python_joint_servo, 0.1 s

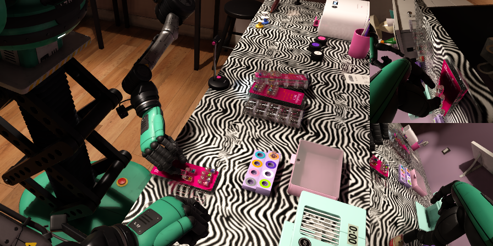R joints -59 116 28 83 26 45 36, 558 -319 115, 48 32 -82, 24 85 47, 40, tips 15 9 125, 15 84 126, 6 43 74, -10 40 66, -22 40 60. L joints 58 22 -91 107 -5 -50 4, 450 -118 37, 78 3 -62, -3 100 0, 9, tips 15 -30 124, 16 -64 125, 6 -44 74, -10 -40 66, -21 -39 60. Torso joints 230. Camera 658 -594 614, -28 70 -66, 93 37 0
right.servo_j([-1.024, 2.018, 0.483, 1.450, 0.453, 0.780, 0.621])
right.gripper.move(0.040)
right.move_thumb(0.015, 0.009, 0.125)
right.move_index(0.015, 0.084, 0.126)
right.move_middle(0.006, 0.043, 0.074)
right.move_ring(-0.010, 0.040, 0.066)
right.move_little(-0.022, 0.040, 0.060)
left.servo_j([1.005, 0.392, -1.595, 1.875, -0.083, -0.865, 0.061])
left.gripper.move(0.009)
left.move_thumb(0.015, -0.030, 0.124)
left.move_index(0.016, -0.064, 0.125)
left.move_middle(0.006, -0.044, 0.074)
left.move_ring(-0.010, -0.040, 0.066)
left.move_little(-0.021, -0.039, 0.060)
torso.move(0.230)

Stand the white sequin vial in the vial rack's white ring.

right.servo_j([-1.023, 2.018, 0.482, 1.451, 0.453, 0.779, 0.621])
right.gripper.move(0.039)
right.move_thumb(0.015, 0.008, 0.124)
right.move_little(-0.021, 0.039, 0.059)
left.servo_j([0.963, 0.383, -1.612, 1.874, -0.237, -0.878, 0.096])
left.move_index(0.015, -0.063, 0.125)
left.move_little(-0.021, -0.040, 0.059)
